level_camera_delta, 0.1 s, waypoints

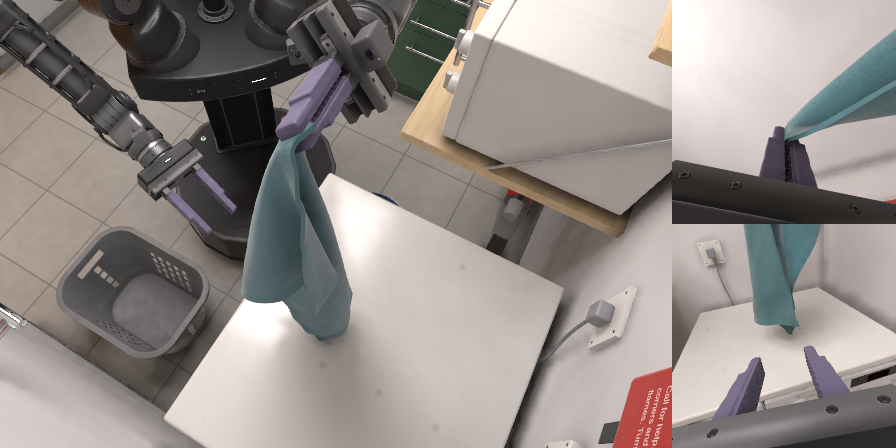R -206 817 414, 70 35 -62, -64 -8 -77, 50. L -27 339 252, -34 -25 -91, 56 72 -41, 3. Camera 1810, 1 90 44, 100 -1 0

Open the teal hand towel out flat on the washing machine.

R500500500500500500500 L500500499499501496497
